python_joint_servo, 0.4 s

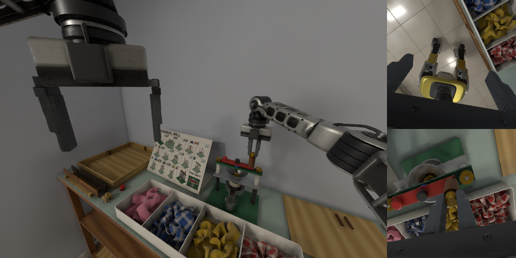R joints 99 49 -82 56 -93 105 60, 533 -422 1119, -1 0 -100, -80 -60 1, 16. L joints 124 15 -73 84 -57 116 -98, 342 31 1314, 0 0 -100, 0 -100 0, 110. Torso joints 467. Base. Camera 129 -28 1385, 91 -28 -30, -29 -96 0
right.servo_j([1.721, 0.862, -1.437, 0.982, -1.626, 1.840, 1.049])
right.gripper.move(0.016)
left.servo_j([2.158, 0.263, -1.270, 1.470, -0.990, 2.022, -1.708])
left.gripper.move(0.110)
torso.move(0.467)
base.move(0.000, 0.000, 0.000)

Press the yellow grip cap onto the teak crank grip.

right.servo_j([1.731, 0.859, -1.434, 0.974, -1.625, 1.848, 1.045])
right.gripper.move(0.000)
left.servo_j([2.158, 0.263, -1.270, 1.471, -0.990, 2.021, -1.708])
base.move(0.000, 0.000, -0.001)
